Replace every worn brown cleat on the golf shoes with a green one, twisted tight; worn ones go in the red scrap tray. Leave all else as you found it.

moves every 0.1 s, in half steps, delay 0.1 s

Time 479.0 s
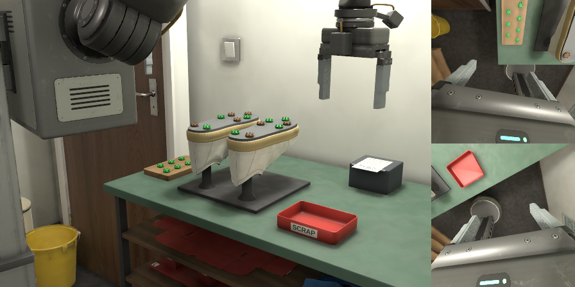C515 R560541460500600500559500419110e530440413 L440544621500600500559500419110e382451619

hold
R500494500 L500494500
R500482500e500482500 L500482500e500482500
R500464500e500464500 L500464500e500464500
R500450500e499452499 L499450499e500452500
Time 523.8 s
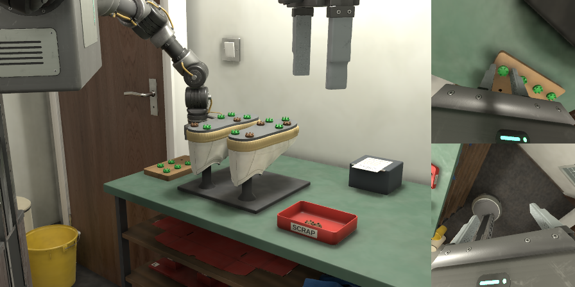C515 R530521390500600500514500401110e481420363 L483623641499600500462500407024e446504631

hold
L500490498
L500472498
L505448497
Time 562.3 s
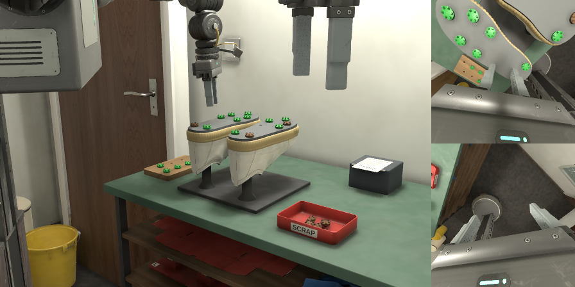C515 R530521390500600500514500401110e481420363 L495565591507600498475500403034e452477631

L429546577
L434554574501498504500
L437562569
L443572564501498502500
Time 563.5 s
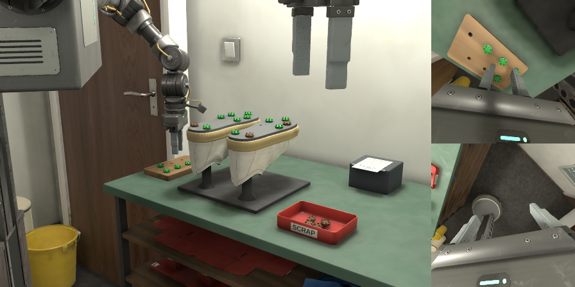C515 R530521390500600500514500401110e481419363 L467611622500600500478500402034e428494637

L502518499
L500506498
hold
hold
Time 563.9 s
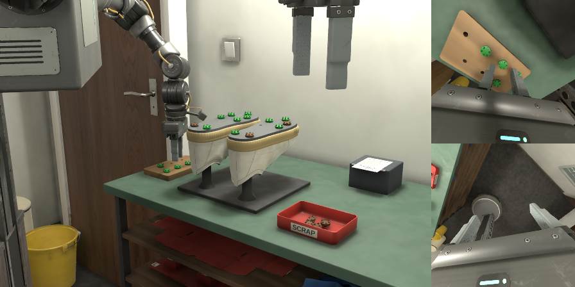C515 R530521390500600500514500401110e481419363 L467615622499600499479499402034e431497636

hold
L500514500
L500528500
L500534502e512524495
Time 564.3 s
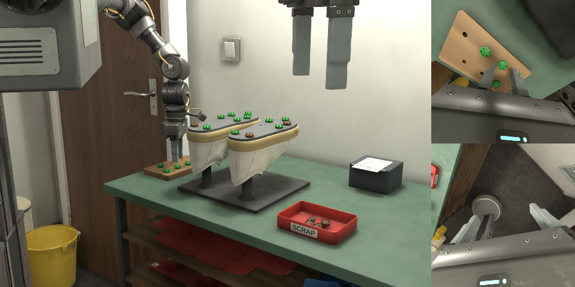C515 R530521390500600500514500401110e481419363 L467617621500600500479499402034e432497636

L500530500
L500522500
L500510500
hold
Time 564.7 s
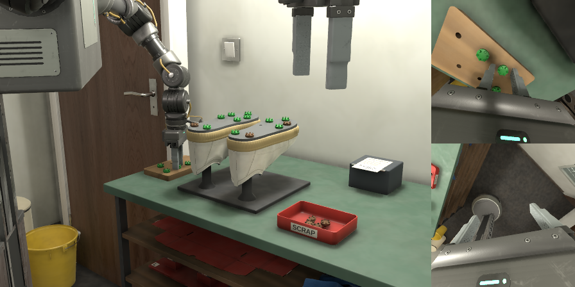C515 R530520390500600500514500401110e480420363 L467623622500600500479499402034e434501635

hold
L500500500500500500466
hold
hold
hold
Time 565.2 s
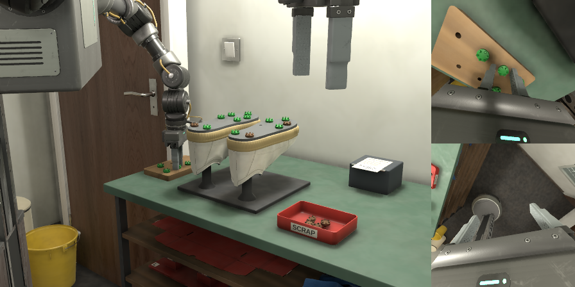C515 R530521390500600500514500401110e481420363 L467623622500600500479499402024e434502635

hold
hold
L500496498
L500480498
L500458498
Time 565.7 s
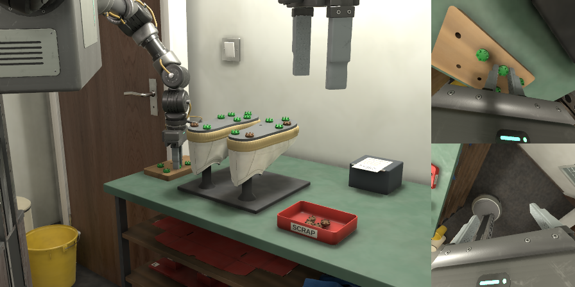C515 R530521390500600500514500401110e481420363 L467622621499600500479499402021e434502635

L505428497
L512404493500498500500
L522390487
L529390483
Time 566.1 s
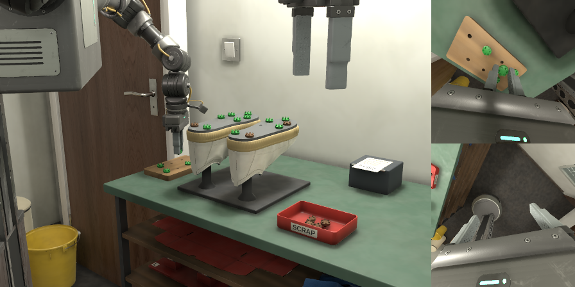C515 R530521390500600500514500401110e481420363 L468610621500600500479500402021e428495637

L539392477
L547396470500498502500
L554400466
L561406462e555470495
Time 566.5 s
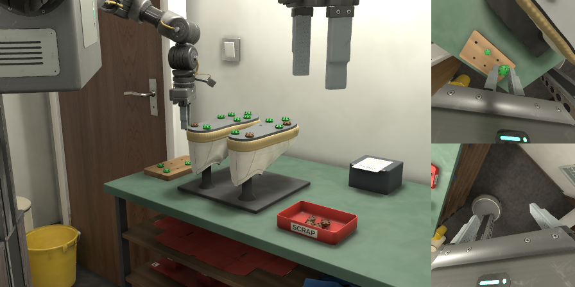C515 R530521390500600500514500401110e481420363 L476585616500600499480500402021e426489637

L568420457501498502500e575470490
L578434452e589458481
L588454444e604454472
L598472440e610458464
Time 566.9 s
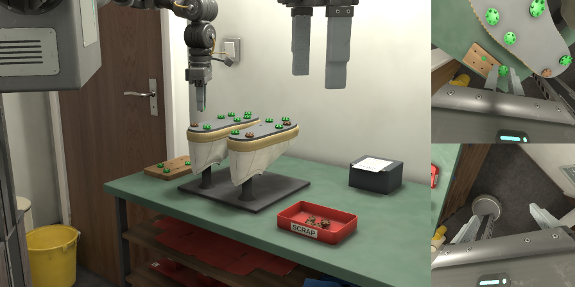C515 R530520390500600500514500401110e481419363 L490570607500600500481500402021e439483635

L598486438500498500500e611472454
L600490437e606470448
L598494438e604476439
L598498440e599486434
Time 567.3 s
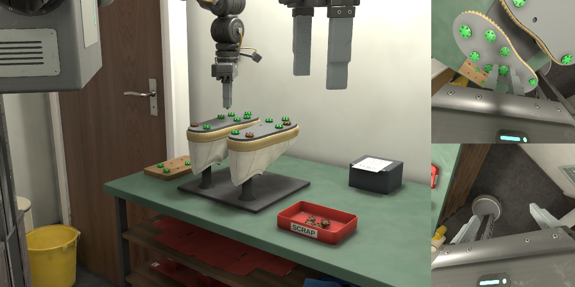C515 R530521390500600500514500401110e481420363 L510567595499600500482500402021e461476626

L591502442500498500500
L583504449
L561504462
L539504475499500498500
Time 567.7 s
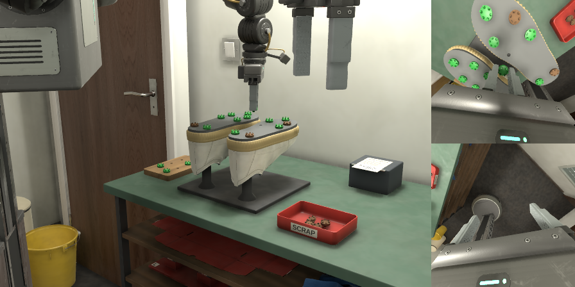C515 R530521390500600500514500401110e481419363 L528568584499600500483500401021e479474613

hold
L502500499
hold
L500500500
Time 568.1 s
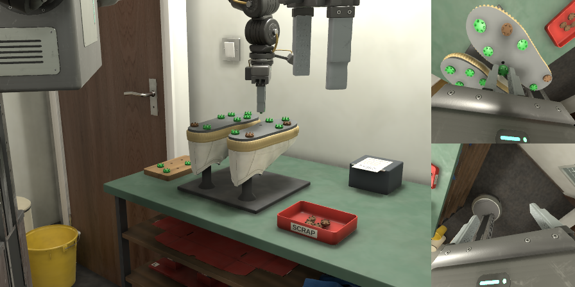C515 R530521390500600500514500401110e481419363 L531568581500600500483499401021e483475610

hold
hold
hold
hold
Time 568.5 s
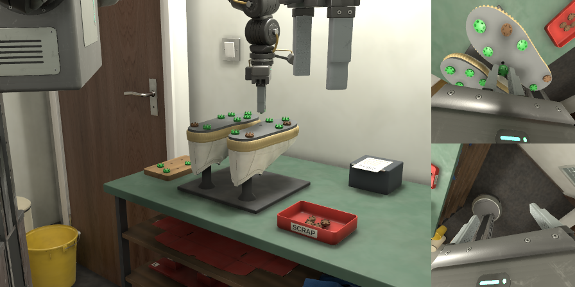C515 R530521390500600500514500401110e481419363 L531568581500600500483499401021e483475610

L498516501
L498532500
L498540500
L500534500
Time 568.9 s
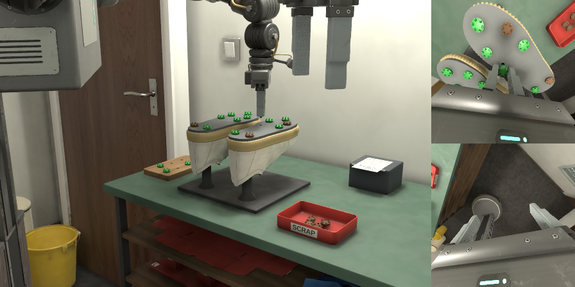C515 R530520390500600500514500401110e481419363 L531572581500600500483499401021e484477610

L500526500
L498518500
L498510500
L500506500500502500500
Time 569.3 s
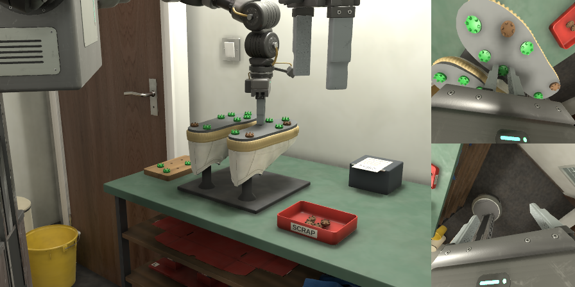C515 R530521390500600500514500401110e481419363 L531577581500600500483499401021e484481609

L500502500500516500500
L500504500500536500500e503492497
L500504500500570500500
L500504500500600500500
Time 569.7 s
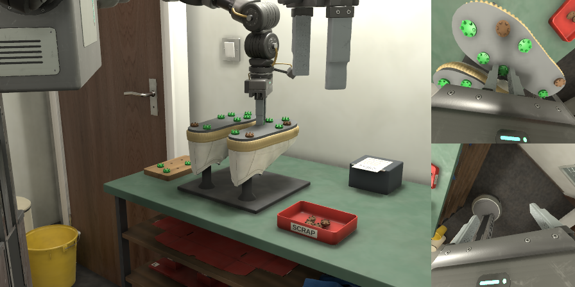C515 R530521390500600500514500401110e481419363 L531577581500600500467500406021e485480609

L500502500500616500500e506480491
L500502500500622500500
L500502500500622500500
L500502500500622500500e503494497
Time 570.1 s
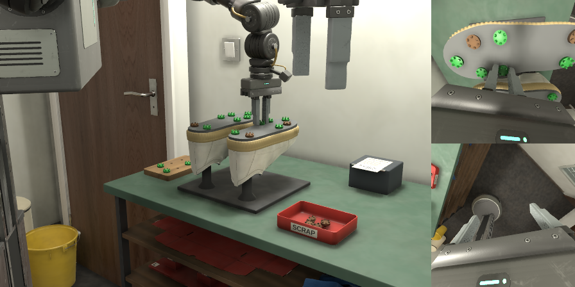C515 R530521390500600500514500401110e480420363 L531578581499600500410500457021e486477607

L500502500500620498500
L500502500500620500500e500506502
L500502500500618500500
L500502500500620500500e497506505
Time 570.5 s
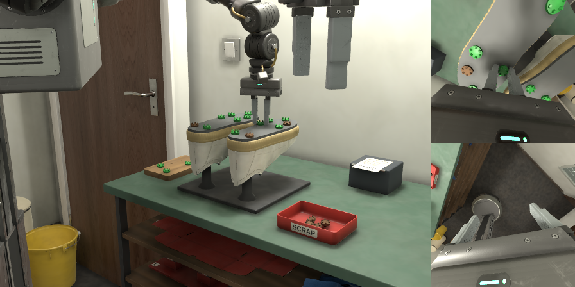C515 R530521390500600500514500401110e481420363 L531578581500600501407499537021e486476607

L500500500500620500500
L500500500500620500500e497504503
L500500500500622500500
L500500500500614500500e497498503
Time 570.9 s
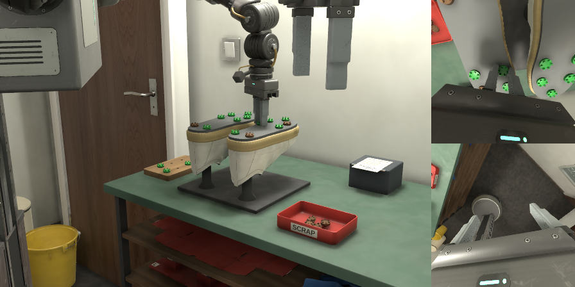C515 R530521390500600500514500401110e481420363 L531578581500600501465499594021e486476607

L500500500500590500500e500504500
L500500500500564500500
L500500500500548500500
L500500498500544500500
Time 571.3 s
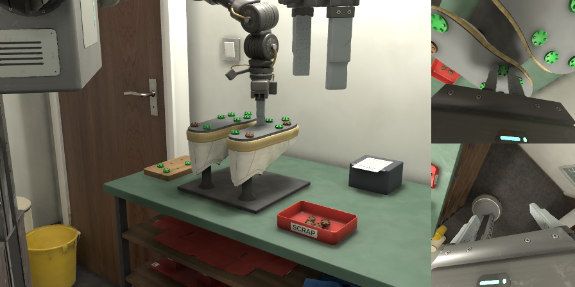C515 R530521390500600500514500401110e480420363 L531578581500600500517500598021e486476607

L500500500500538500500
L500498500500532500500
L500496500500520500500
L500494500
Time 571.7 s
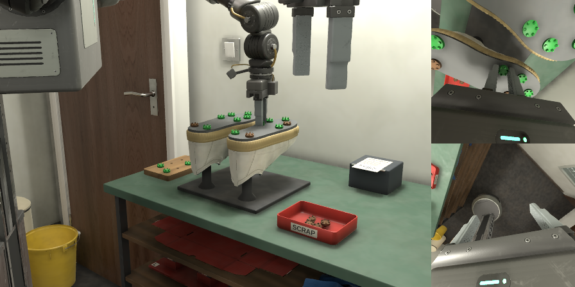C515 R530521390500600500514500401110e480420363 L531578581500600500543500590021e486475607

hold
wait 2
L500492500500502500514
L500492500500500500513
hold
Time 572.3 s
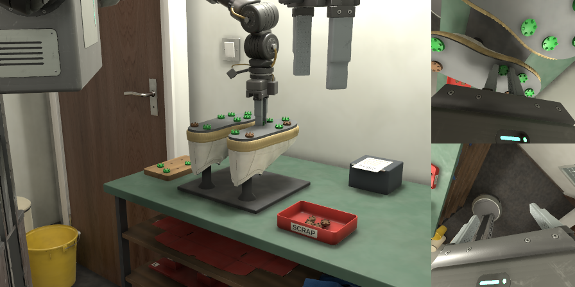C515 R530521390500600500514500401110e480420363 L531578581500600500545500590021e486475607

hold
hold
L498502500
L500500500
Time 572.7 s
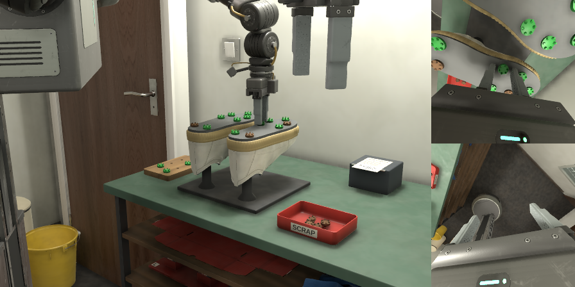C515 R530520390500600500514500401110e481420363 L531577581500600500544500590034e486475607

L502484500
L508468500
L532458498
L557464496
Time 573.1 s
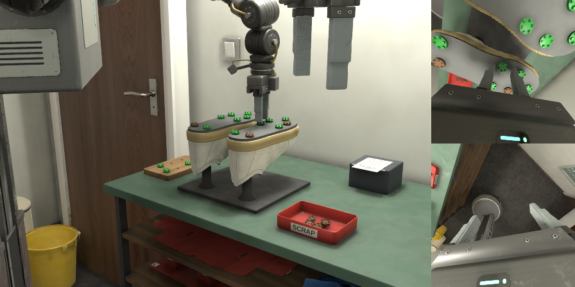C515 R530521390500600500514500401110e481420363 L532574581500600500545500590034e485473607

L578478495
L580496495
L563506495
L540506498
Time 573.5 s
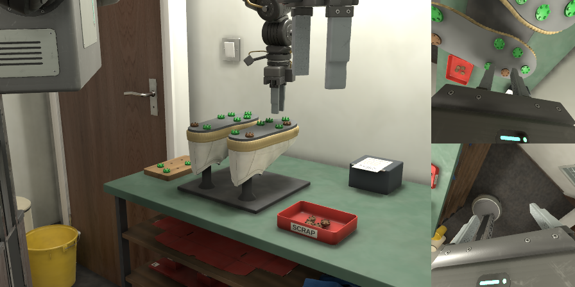C515 R530521390500600500514500401110e480420363 L545569581500600500545500590034e493472598

L516502500
hold
L500500502500500498500
hold
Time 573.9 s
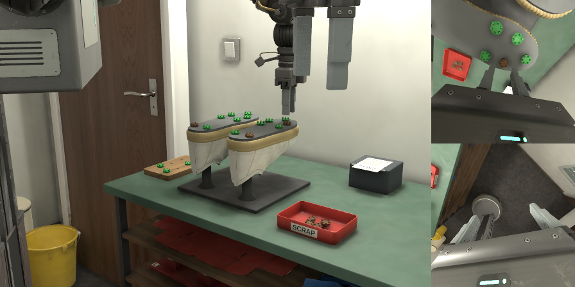C515 R530521390500600500514500401110e480420363 L550570580500600500545500589034e496473593

hold
hold
hold
L498498500
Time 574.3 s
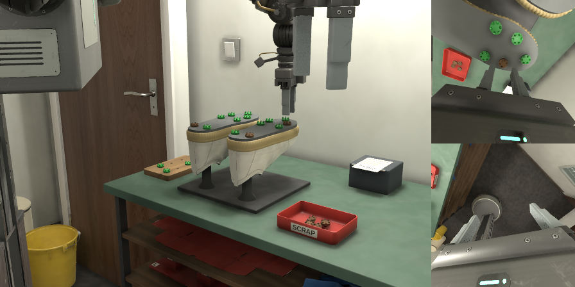C515 R530521390500600500514500401110e480420363 L550570580500600500545500589034e496474594

hold
L498508501
L498522501
L497534503
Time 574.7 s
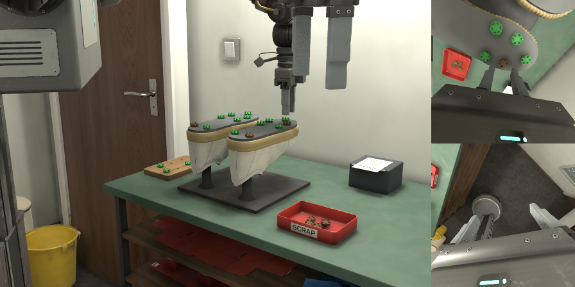C515 R530521390500600500514500401110e480420363 L550570580501600500545500589034e496474594

L498536501
L498530501
L498518500
hold
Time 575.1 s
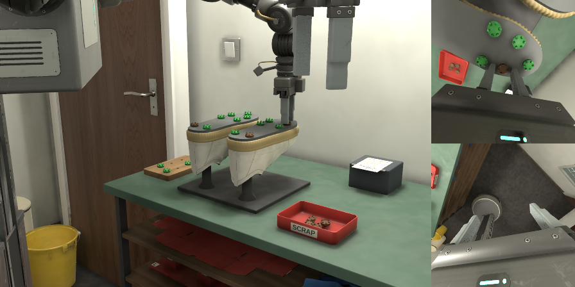C515 R530521390500600500514500401110e480420363 L550577581500600500545500589034e496478594

hold
L500500500500500500466
L500500500
hold
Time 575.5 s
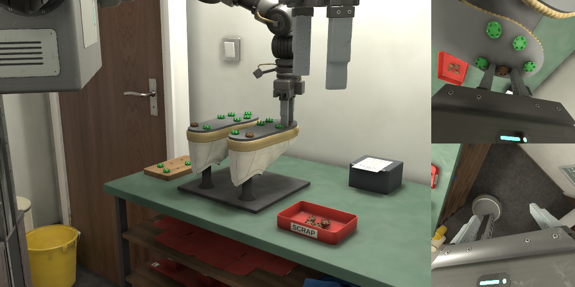C515 R530521390500600500514500401110e480420363 L550578581500600500545500589027e496479594

hold
L500498500500496500500
L500498500500472500500
L500498500500442500500
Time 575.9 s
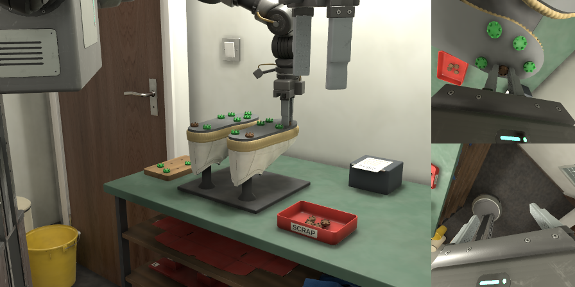C515 R530521390500600500514500401110e480420363 L550578581500600500543500590021e496479594

L500500500500410500500
L500500500500390500500
L500500500500382500500
L500500500500382500500
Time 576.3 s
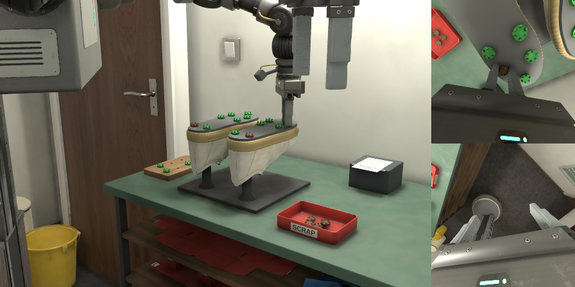C515 R530521390500600500514500401110e480420363 L550578580500600500481500598021e496482595

L500500500500380500500
L500500500500378500500e498512501
L500500502500378500500e500500500
L500500502500380500500e500496500
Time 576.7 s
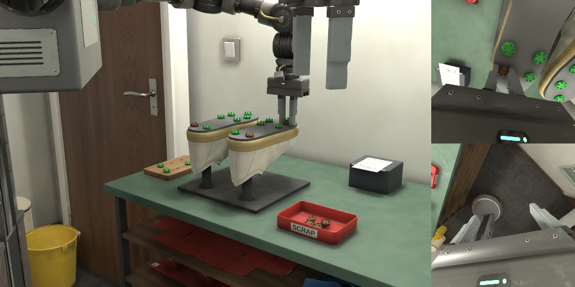C515 R530521390500600500514500401110e480420363 L550578580500600500415500553021e495486596

L500500502500380500500e502496500
L500502502500380500500
L500502502500380500500e502500500
L500502502500380500500
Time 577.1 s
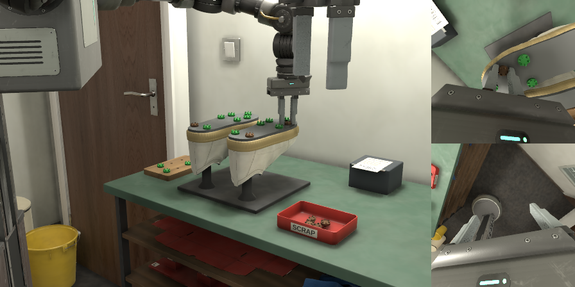C515 R530521390500600500514500401110e481419363 L550578580500600500404500472021e495486596

L498502501502380500500e502496499
L498502501500384500500e500498498
Re500500500 L498500501500410502500
L498496500500440500500e500498502
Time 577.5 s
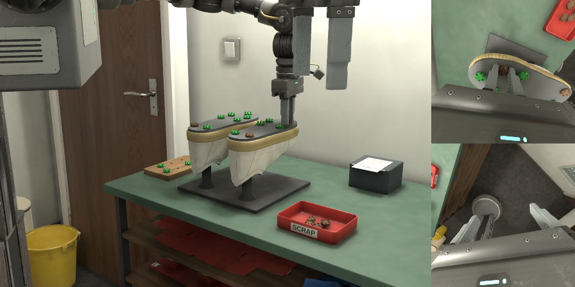C515 R530520390500600500514500401110e481419362 L550577580500600500453500412021e495486596

L499480498500470498500
L500462494499488496500e493464513
L499452471497496495500e494454509
L497452446499498496500
